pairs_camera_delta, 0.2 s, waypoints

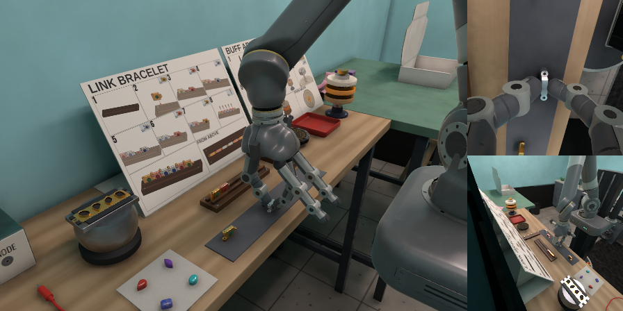R 82 91 749, 9 90 43, 84 16 -52, 5, tips 0 -16 176, 30 123 159, 0 12 178, -30 121 160. Camera 473, 0 -88 -48

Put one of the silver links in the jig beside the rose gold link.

position x=+0 y=-2 z=-1 grip=-5 thumb thumb_x=+0 thumb_y=+7 thumb_z=-3 index index_x=+0 index_y=-8 index_z=+6 middle middle_x=+0 middle_y=-13 middle_z=-6 ring ring_x=+0 ring_y=-7 ring_z=+5
